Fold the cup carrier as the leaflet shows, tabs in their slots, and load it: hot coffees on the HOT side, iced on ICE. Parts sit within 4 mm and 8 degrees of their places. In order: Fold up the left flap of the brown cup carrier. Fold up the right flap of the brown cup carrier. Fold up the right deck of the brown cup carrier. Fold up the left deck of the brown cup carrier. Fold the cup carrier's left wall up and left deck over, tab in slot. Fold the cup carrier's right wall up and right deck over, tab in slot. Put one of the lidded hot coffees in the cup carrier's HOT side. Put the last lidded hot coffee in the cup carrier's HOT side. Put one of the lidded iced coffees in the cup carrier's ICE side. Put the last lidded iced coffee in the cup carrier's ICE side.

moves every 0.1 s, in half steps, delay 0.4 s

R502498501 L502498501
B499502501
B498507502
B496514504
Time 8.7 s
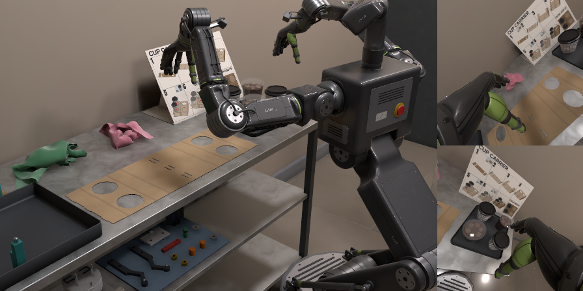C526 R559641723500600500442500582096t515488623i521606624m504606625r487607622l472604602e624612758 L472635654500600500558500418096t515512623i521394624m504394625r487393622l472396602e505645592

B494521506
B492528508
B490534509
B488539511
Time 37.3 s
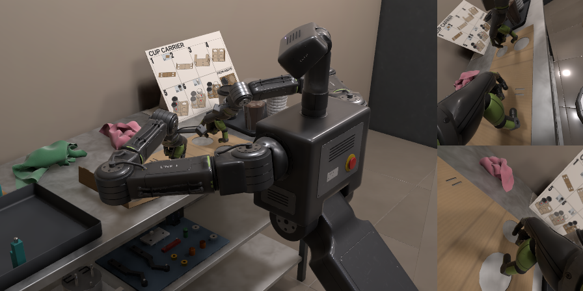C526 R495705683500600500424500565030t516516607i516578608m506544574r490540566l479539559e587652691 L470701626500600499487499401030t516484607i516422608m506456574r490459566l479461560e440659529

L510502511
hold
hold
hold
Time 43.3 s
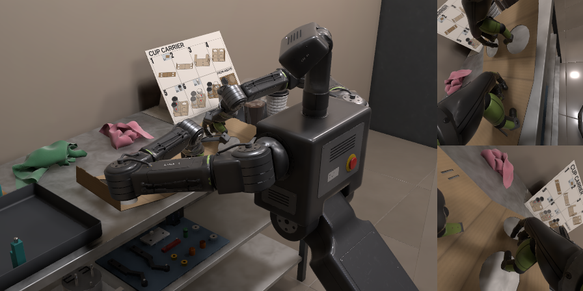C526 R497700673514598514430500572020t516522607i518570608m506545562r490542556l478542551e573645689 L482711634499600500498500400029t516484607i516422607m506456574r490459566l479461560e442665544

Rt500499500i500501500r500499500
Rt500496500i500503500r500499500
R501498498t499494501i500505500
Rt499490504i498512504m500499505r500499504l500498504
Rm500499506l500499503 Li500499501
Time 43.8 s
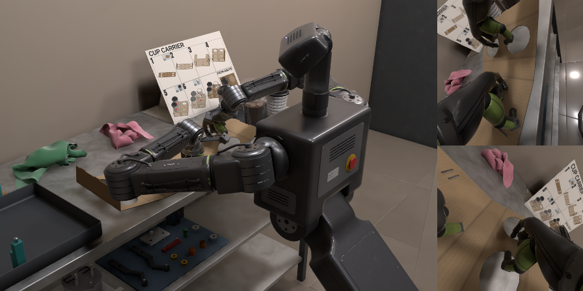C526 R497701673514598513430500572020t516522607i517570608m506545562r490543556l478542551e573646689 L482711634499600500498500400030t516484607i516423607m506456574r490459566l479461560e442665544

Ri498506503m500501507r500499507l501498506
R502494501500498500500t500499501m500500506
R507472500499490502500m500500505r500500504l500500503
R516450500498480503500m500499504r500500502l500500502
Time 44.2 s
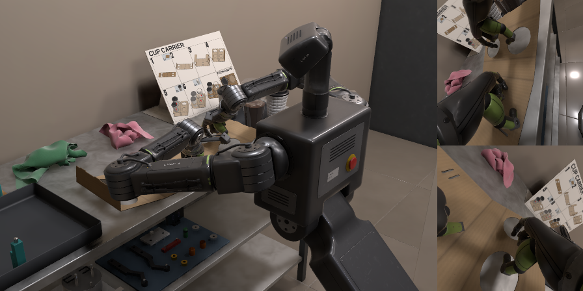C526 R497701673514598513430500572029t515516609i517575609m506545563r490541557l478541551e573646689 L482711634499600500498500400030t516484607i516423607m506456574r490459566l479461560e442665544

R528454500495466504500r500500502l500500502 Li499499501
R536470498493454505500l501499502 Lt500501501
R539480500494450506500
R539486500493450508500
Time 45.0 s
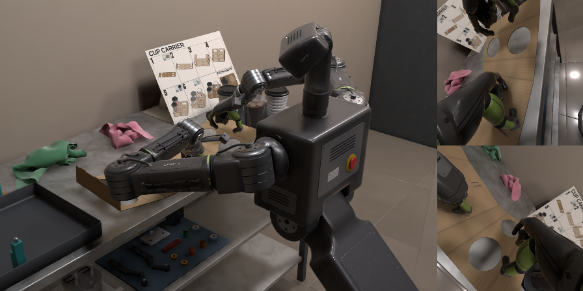C526 R506690672504599512408499539036t515512611i515582612m506544574r490540566l479539559e593644691 L482711634499600500498500400030t516484607i516423607m506456574r490459566l479461560e442665544

R537500501492450507500
R536500502493450505500
R536500502494450506500
R537500501494448506500 Lt501502500
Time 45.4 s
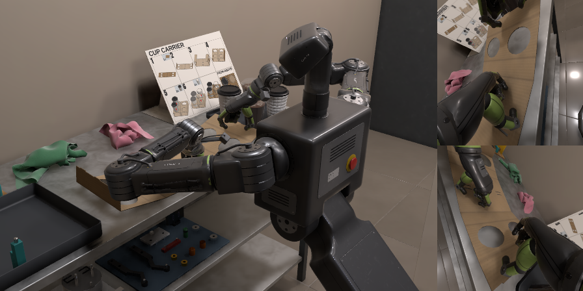C526 R514689672496600506400495501036t515512611i515582612m506544574r490540566l479539559e612646689 L482711634499600500498500400029t516484607i516422607m506456574r490459566l479461560e442665544

R537500501493448505500
R535500500493450505500
R531500499494454506500 Li499498501
R523500500495462504500
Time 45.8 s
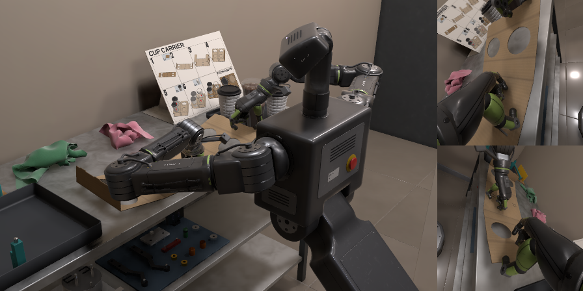C526 R521689672490600499405491469036t515512611i515582612m506544574r490540566l479539559e623649685 L482711634499600500498500400029t516484607i516422607m506456574r490459566l479461560e442665544

R512498500496480502500
R503498499498494499500
R500500500 Lt501502501
hold
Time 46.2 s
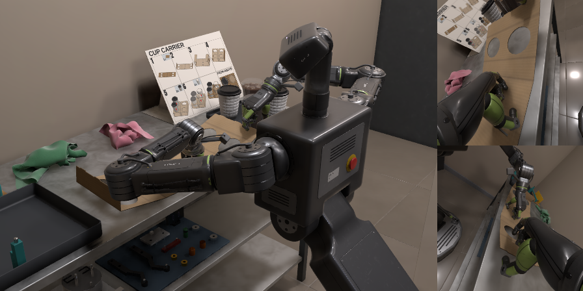C526 R530689672487599490426483435036t515512611i515582612m506544574r490540566l479539559e625651684 L482711634499600500498500400029t516484607i516422607m506456574r490459566l479461560e442665544

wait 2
Li499498502
R496500500
hold
R498500499
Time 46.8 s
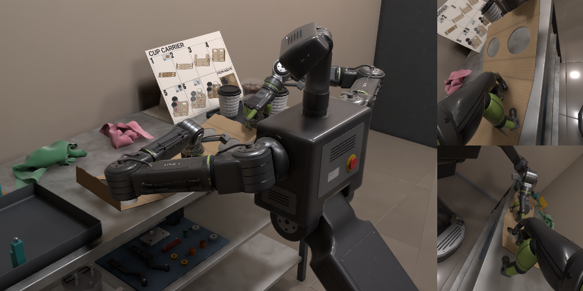C526 R531689672488598488430483431036t515512611i515582612m506544574r490540566l479539559e624651684 L482711634499600500498500400030t516484607i516422607m506456574r490459566l479461560e442665544

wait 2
R492526493504500498500t500502500i500497500
R484550484505500496500t500510499i501490498m500500498r500500498l500500498e484502507 Li499497501
R472546472505500496500t500503500i500497500m499500500r499500500l500501500 Lt502502500
R465528468508498493500t501510498i502491498m500500498r500500498l500500499
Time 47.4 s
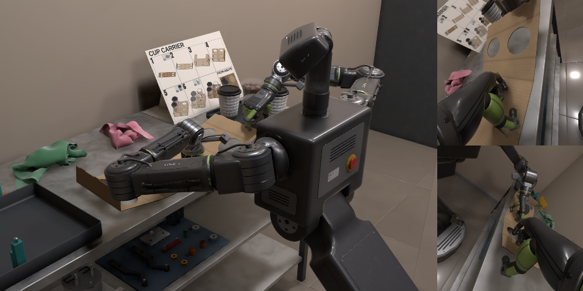C526 R531689672488598488430483431036t515512611i515582612m506544574r490540566l479539559e624651685 L482711634499600500498500400030t516484607i516423608m506456574r490459566l479461560e442665544

R476520477514498485500t501515496i502486495m500500497r500500497l500500497
R489512491522500478500t502518495i503483494l501500497
R494514494526500476500t501516494i502489493m500500497r500500497
R492516491527500474500t501511494i500500497m500500497r500500497l501501498
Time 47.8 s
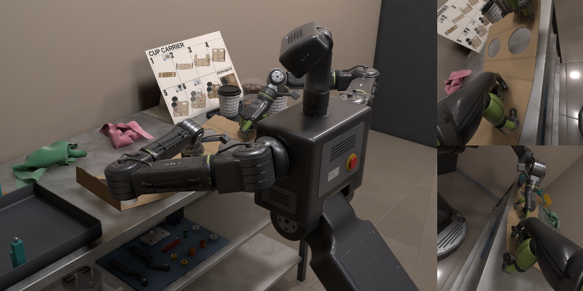C526 R527698667491599491429487430027t515518611i516575612m506544573r490540565l479539559e621652686 L482711634499600500498500400030t516484607i516423608m506456574r490459566l479461560e442665544

R490518489526500471500t501505496i499506500m500500497l500500498
R490518489527500469500t501496500i498513504m500500502r500500502l500500502e436476511
R493516492529500470500t499490501i498515503m500500506 Lt502501500
R497516494529498470500t497488502r500500503
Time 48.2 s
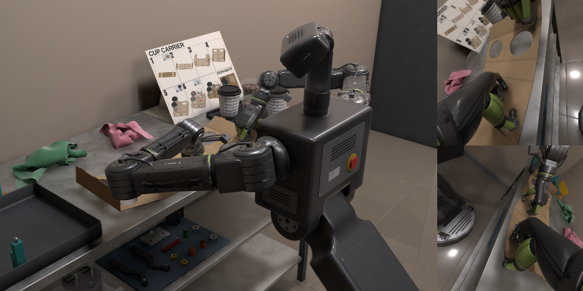C526 R526701667507600507429510430012t516525607i519559604m506544569r490540562l479539556e613650689 L482711634499600500498500400030t515485607i516422607m506456574r490459566l479461560e442665544

R496514495527500474500t497490500i499507500m500500504r500500502l500500502 Lt503501500
R496512495522500478500t499495499i499506502r500500502
R490508489508500491500t501498498i499507502r500500502l500500502
R482502483494500506500t501500498i499507502r500500502
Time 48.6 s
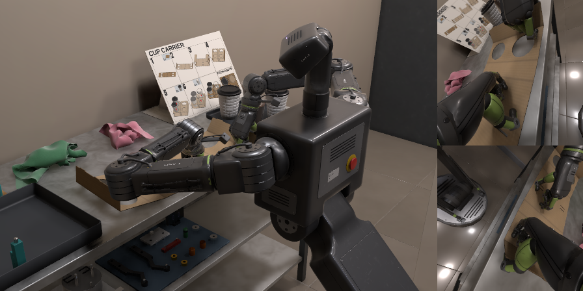C526 R526705667527592527434538435025t516518607i517573607m506543572r490540563l479540557e600646691 L482711634499600500498500400030t515484607i516422607m506456574r490459566l479461560e442665544

R475500476483500518500t501501498i499507501
R469500470477500524500
R469500470474500524500t500502498i500501500
R474502473473500526500i500498500
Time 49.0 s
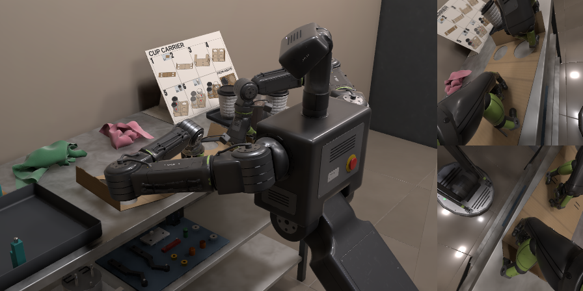C526 R525707665536587535438550439033t515512608i516576607m506543574r490540565l479539559e589645691 L482711634499600500498500400030t516484607i516421607m506456574r490459566l479461560e442665544

R477506480475500527500t500502498i500497500 Li500499501
R479510481476500525500i500497499
R483518485478500522500t500502497
R492522491484500516500e523520497
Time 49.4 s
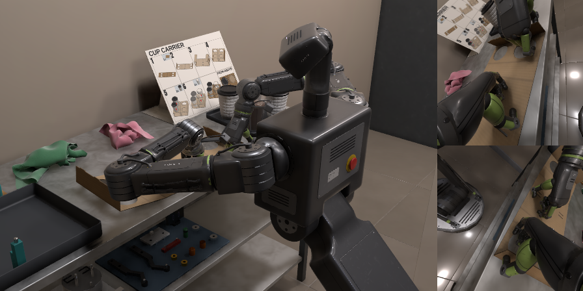C526 R518708659520596519432528433034t516513608i516581608m506543574r490540566l479540559e593649691 L482711634499600500498500400030t516484607i516421607m506456574r490459566l479461560e442665544

R496514495492500509500e513508498 Lt502502500
R499508497e507504500 Li499500501
R504490500e507494500
R511466509t500499499 Lt503502501
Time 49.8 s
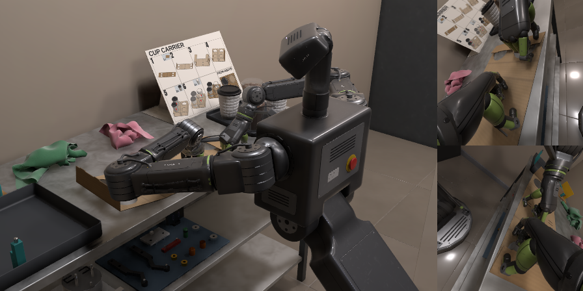C526 R513710655502600502429503430029t516517606i516578607m506543574r490540566l479540559e599655691 L482711634499600500498500400030t516484607i516421607m506456574r490459566l479461560e442665544

R525452524t500498499
R535450535t500497499 L501514498498498499500
R534444534498500499500 L501490503500494496500
R525434528t500498500 L502464513503488490500t502502500
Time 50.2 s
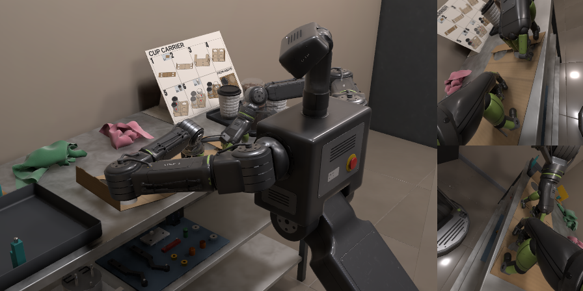C526 R514708655500600501429500430028t516518606i516578607m506543574r490540566l479540559e601655691 L482711634499600500498500400030t516484607i516422607m506456574r490459566l479461560e442665544

R515426518498504499500 L501464526508480486500t499500500
R506428510497510501500t500499500 L501484533510474483500t498499499i500501499
R497456512494520499500 L505496535509472480500
R492484518489530498500 L504496537509470480500
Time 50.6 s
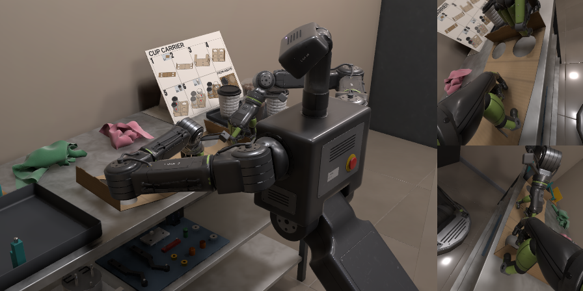C526 R521696662500600500429500430029t516517606i516578607m506543574r490540566l479540559e609651690 L482710635502600500501500400032t518485608i516422608m506456574r490459566l479461560e442665544

R492498521488534500500 L504498537509470480500
R495500520490534501500e520494493 L504496537511472481500
R495498520490534501500 L504496537511472481500
R493496519490534501500 L503496534509470480500
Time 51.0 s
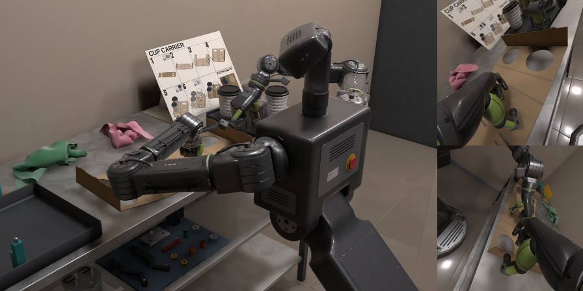C526 R521685665500600496421497439030t516516607i516578607m506543574r490540566l479540559e612648689 L483706643514599508520505402030t517484607i516422608m506456574r490459566l479461560e443667548

R494500518490534501500 L503500534509470480500e512520519
R493500519488534500500 L502500536511472481500
R493498519488534500500 L501500533510474483500
R493498519490534501500 L503500527507478483500
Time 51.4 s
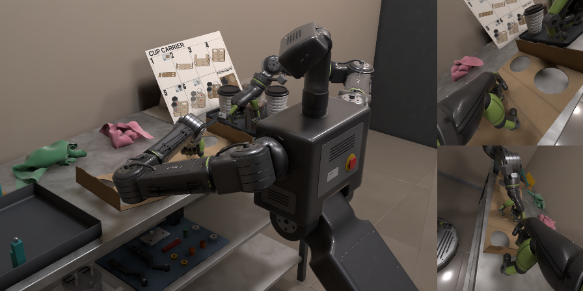C526 R520685670497599488408493462030t516516607i516578607m506543574r490540566l479540559e616647688 L484706652526595519542507410030t516484607i516422607m506456574r490459566l479461560e445672552

R494498518490534501500 L503498515505486491500
R494498518490534501500
R494498518490534501500
R493502519490534501500 L500498496500500500500
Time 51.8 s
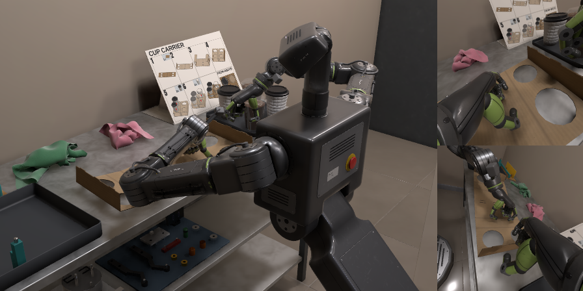C526 R518685675493598480401490488030t516516607i516578607m506543574r490540566l479540559e619648687 L485706660534588532561505421030t516484607i516422607m506456574r490459566l479461560e449677557

R493512519490534501500
R494524518488534500500 L499498497
R496536519488534500500
R496542519490534501500
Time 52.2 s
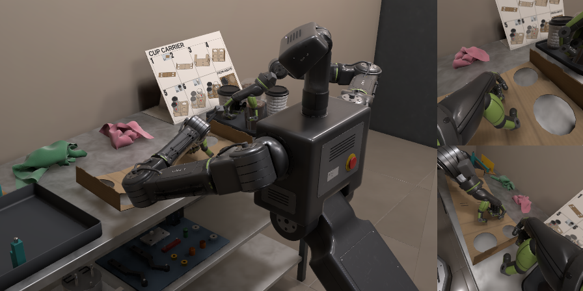C526 R516685679486596475402490515030t516516607i516578607m506543574r490540566l479540559e622648686 L486706662535587535564505424030t516484607i516422607m506456574r490459566l479461560e450679558

R496548519490534501500
R494550518490534501500
R495546516491532499500
R496538511493526500500
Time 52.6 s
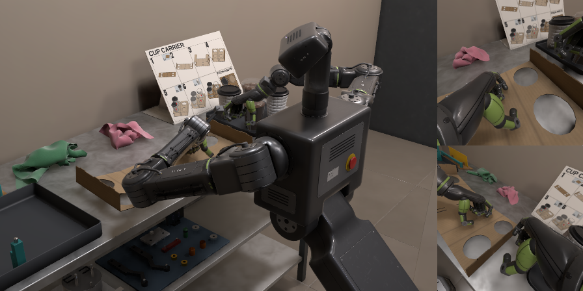C526 R515692684479593471409492541030t516516607i516578607m506543574r490540566l479540559e623649685 L486706662535587535564504424030t516484607i516422607m506456574r490459566l479461560e450679558

R497520505496516500500
hold
R499498497
hold
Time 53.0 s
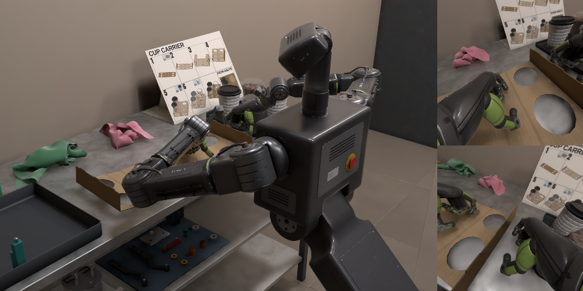C526 R514702688471591470422496562030t516516607i516578607m506543574r490540566l479540559e623652685 L486706662535587535564504424030t516484607i516422607m506456574r490459566l479461560e450679558

hold
hold
hold
R502496497
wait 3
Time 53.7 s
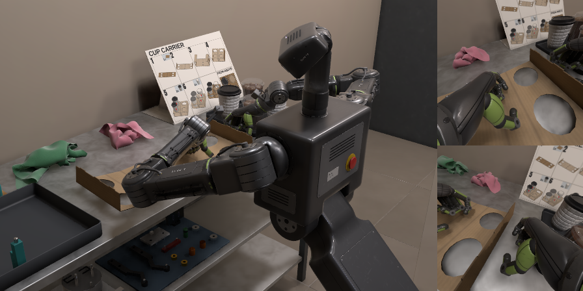C526 R513704689470591470424497565030t516516607i516578607m506543574r490540566l479540559e622653685 L486706662535587535564504424030t516484607i516422607m506456574r490459566l479461560e450679558

R491528488t501512500i501489501e490500506 L500504496t501488499i501512500
R482554476 L500510496
R475542472i501488500 L500520496i502512500
R475518472t501505499 L499526497t501494500i501505500
R484506479i501494500 L499530497i500505500
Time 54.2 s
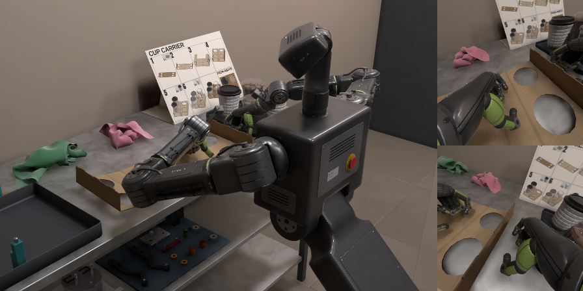C526 R513704689470591470424497565030t516516607i516578607m506543574r490540566l479540559e623653685 L486706662535587535564504424030t516484607i516422607m506456574r490459566l479461560e450679558

Rt500503501i501495500 L499528497t500496500i500505500
Rt500500501i501497499 L499522497t499499500i500502499
R499502495500500500500t500504498i502489495m500500498r500500498l500500499 L499520497t499496499i502509496m500500498r500500498l500500498
Rt501512494i503482490m500500497r500500497l500500497 Lt499488496i503516492m500500497r500500497
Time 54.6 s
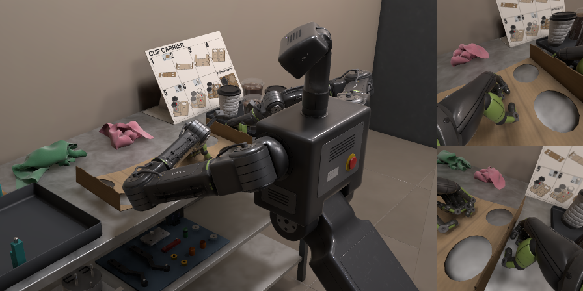C526 R508712684470591470424496565011t517529606i517565608m506543574r490540566l479540559e617655687 L486710661535587534564504424011t517472606i518435608m506456574r490459566l479461560e450682557

Rt502516492i504481489m500500497l501500497 Lt500483494i504519490m500500497l501500497
R496494495t501511496i501491496m500500497r500500497 Lt499487496i501510495m500500497r500500497l501499497
R487470486t499496504i497511506m500500503r500500502l500500502 Lt497503504i497490506m500500503r500500502l500500502
R475444479t499495504i496513507l500500502 Lt496505504i498490505m500500502r500500503l500500502
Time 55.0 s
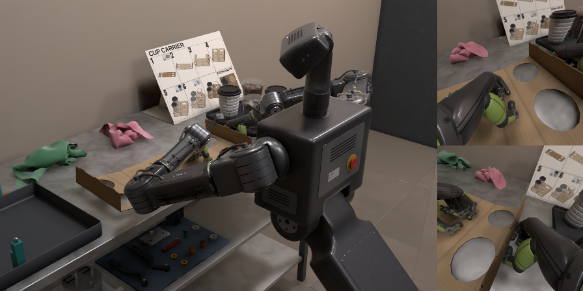C526 R508712683470591470425497566005t518532605i518561607m506543574r490540566l479540559e616655687 L486712661535587535564505423006t519469604i518440606m506456574r490459566l479461559e451683557

R459430460i495514506r500500502 Lt496506505m500500503
R448426451i497509503r500500501l500500501 Lt496508506i498493503r500500503l500500501
R439436441i498504501 Lt496508506i498494503
R437450438i498501500e422480515 Lt496509507i499494504r500500501
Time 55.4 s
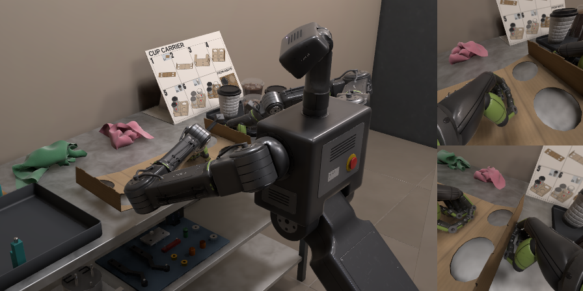C526 R508710683469591470426497567000t518540603i521552604m506543571r490540563l479540557e616655688 L486712661535587535564505424000t520461602i520450603m506456571r490460563l479461556e451683557

R452470451i499499499e436484507 Lt496510506i499495503r500500499
R475488476i499497499e468494502 L500518496t495510506i499495503
R512504512i499496498e517502498 Lt495510506
R545516542i500496498e559506495 Lt495511506
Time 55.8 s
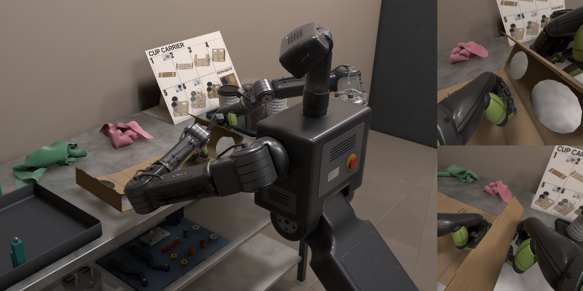C526 R497696673470591470425497566006t517534606i517566610m506543575r490540565l479539559e605652690 L486712662535587535564505424000t519462604i519442606m506456574r490460567l478461559e451683557

R562534557i500496498e576510489 Lt494511506
R562540557 L501514494t494511506
R546498545i500498500 L491486483t494511505i499498502
R528446528 L480452475e481470482
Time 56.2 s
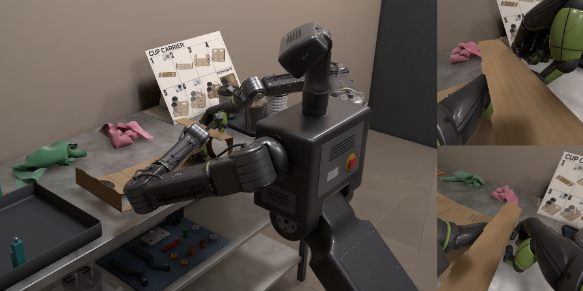C526 R492693668470591470425497566005t517534606i517564609m506543575r490540566l479539559e598650691 L485712662535587536564505424001t519464605i518440608m506456574r490460566l478461559e451683557

R511408509i500499500 L483416478t496506501i500502499e477450491
R496396491 L488398484t503495497i501503498e480442502
R474408469 L478410474499502502500t504492496
R451430449499500502500 L456430456495500504500
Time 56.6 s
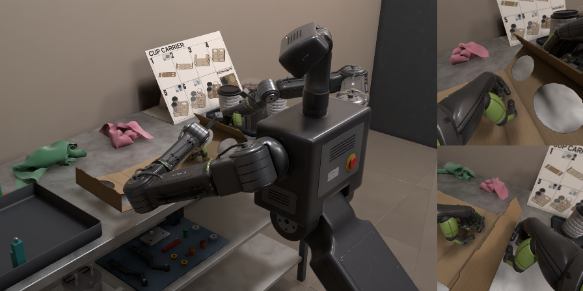C526 R504700679470591470425497566003t517534606i518561608m506543575r490540566l479539559e614651688 L485711661535587535564505424004t518466607i518437609m506456574r490460566l478461559e450682556

R432462430 L440458440495500504500t502496499
R423486421499500502500e406480510 L432482430495500504500
R420496419e402480505 L428496425494500506500
R423498421498500503500e398484496 L427496427494502506500
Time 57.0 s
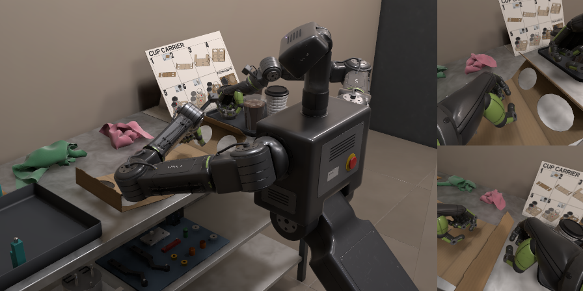C526 R505680680470591470425496566003t517534606i518560608m506543575r490540566l479539559e612645689 L481694657535587535564505424009t514472609i518439608m506457574r490460566l478461559e445671554

R425498422 L428496428494502506500
R424498423496500502500 L428498428494500506500e500480421
R421498424 L428498428494500506500
R423500425499500502500 L428498428494500506500
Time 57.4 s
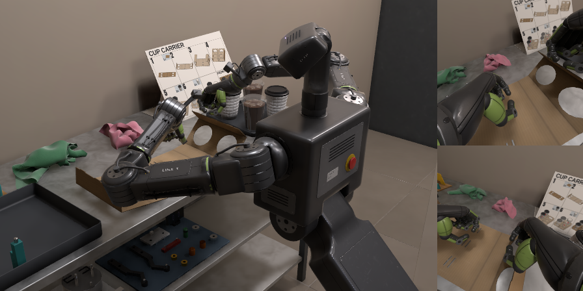C526 R487674663469590470425496566003t517534606i518560608m506543575r490540566l479539559e592640691 L465687642531590531564504424003t517466607i518439608m506456574r490460566l478461559e441666538

R424498423498500503500 L430498429494500506500
R425496422e405492452 L429494431494500506500
R426498424498500503500e409490445 L430496429492500507500
R426498424 L428496428493500508500
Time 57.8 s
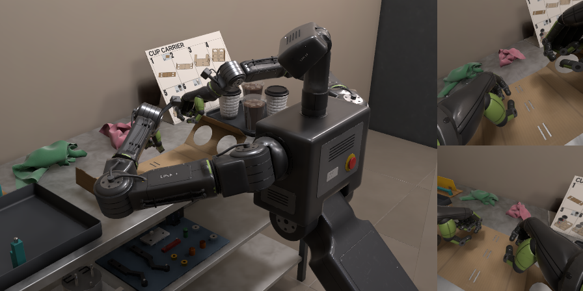C526 R470673646468589467425497566003t517534606i518560608m506543575r490540566l479539559e569638687 L449686626527592527564504423003t517466607i518439608m506456574r490460566l478461559e441662520

R426500424498500503500 L430496429494500506500
R429510426 L432498430494500506500
R441538438498500503500e439524441 L432502430494500506500
R456568456e456538456 L434510434494500506500
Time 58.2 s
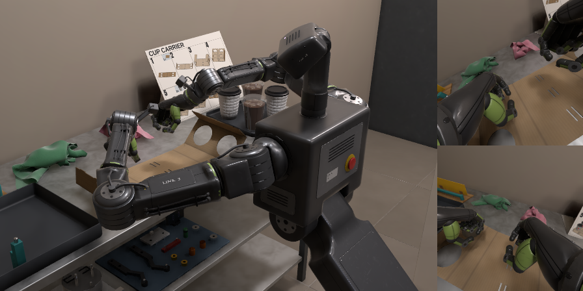C526 R455674631467588466425497566003t517534606i518560608m506543575r490540566l479539559e548636677 L435686612524594523564503423003t517466607i518439608m506456574r490460566l478461559e444660506

R478590478e473552475 L446536445494500506500
R496602495 L460564461495500504500
R503598502e498582499 L478576478e505504491
R505586503e504586498 L495572493e505508491
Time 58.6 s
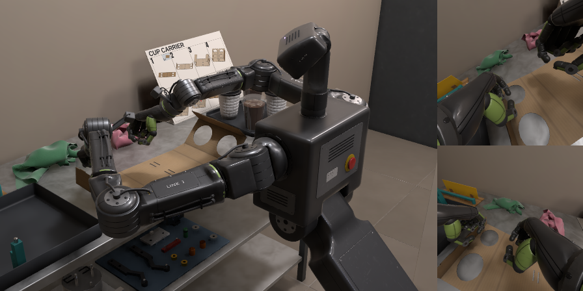C526 R437678613466587465424497565003t517534606i518560608m506543575r490540566l479539559e532639663 L416687594519597518563502423003t517466607i518439608m506456574r490460566l478461559e448658496

R503548502e502554497 L502540497e505510496
R504514500 L504512498
hold
hold
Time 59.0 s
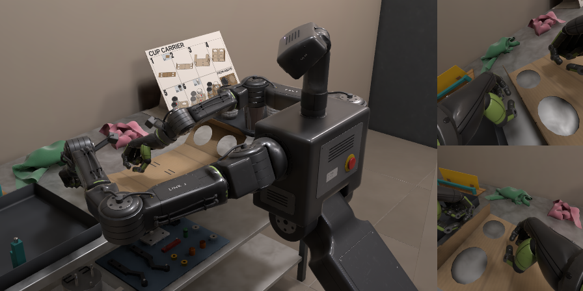C526 R433699610465587465425496565003t517534606i518560608m506543575r490540566l479539559e529653660 L407699584517597515563501422003t517466607i518439608m506456574r490460566l478461559e450658491

hold
hold
R502496504 L502496504
L504496505
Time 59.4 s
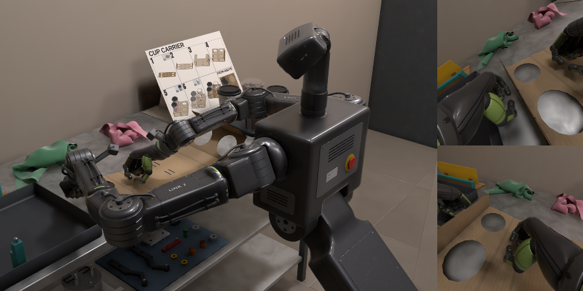C526 R434705610465587465425496566003t517534606i518560608m506543575r490540566l479539559e529660660 L406705584516597516563502423003t517466607i518439608m506456574r490460566l478461559e450659491

hold
hold
L503496499
hold
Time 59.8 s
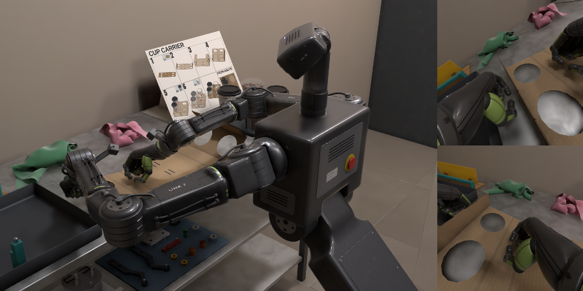C526 R434705610465587465425496566003t517534606i518560608m506543575r490540566l479539559e529660660 L407705584516597515563502423003t517466607i518439608m506456574r490460566l478461559e450659491

R503500499 L507510500502498501500
R504504498 L513536498504496498500
R505506496500498500500 L518542501507496492500
R503504495 L520524509512498488500
R504510498499498502500 L520508514514500487500
R503520499 L517502515514500487500
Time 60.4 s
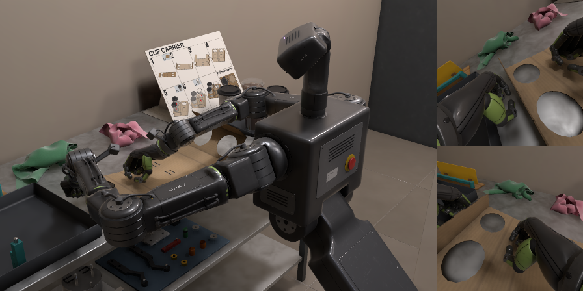C526 R434705610465587465425496566003t517534606i518560608m506543575r490540566l479539559e530660660 L407706585516597516564502423003t517466607i518439608m506456574r490460566l478461559e451660491

R503528502 L514502513509500492500t500500499
R503530499
R503524499 Lt500501500
Re498520492 Lt500502502
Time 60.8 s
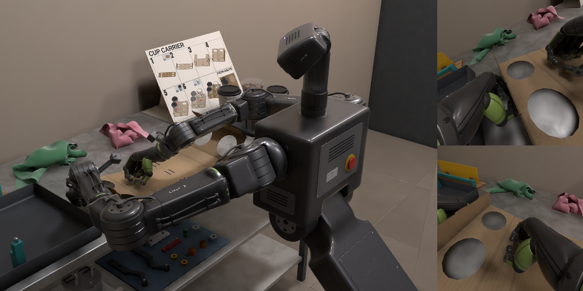C526 R434707609465587464424496565003t517534606i518560608m506543575r490540566l479539559e530662660 L411712586523594524565503424003t517465606i518439608m506456574r490460566l478461559e451661490

R502516501501500498500t499499502 Lt500500501i500503499r500500499
Rt499500501i500499499m500500499 Lt501497500i501505498m500500497r500500497l501499498
Rt500502500i501496499m500500497r500501498l500500499 Lt500501501i500501500m500500501r500500501l501500500
Rt500504499i501495498r500500497l501500497 L505496503i500499500m500500501r500500501
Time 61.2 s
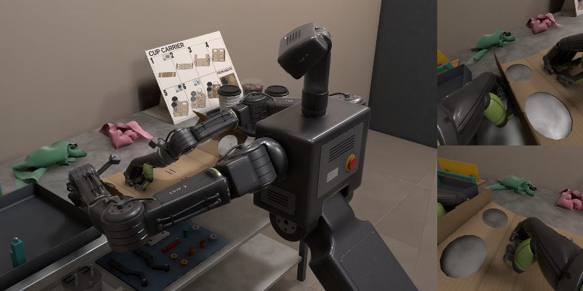C526 R434712609464586464424495564002t518535605i518560608m506543575r490540566l479539559e530665659 L412712588526592528566504425002t518465605i518440608m506456574r490460566l478461559e451662490

Rm500500497 L512476512502502497500t499503502i499498501
Rt499502501m500500497r500500497 L519450523505502496500i500499501l500500501
R504512500i500500501m500500497r500500497l500500498 L536432537504502498500
Rt498499503i499501502m500500497l500500498 L550424550i500499500
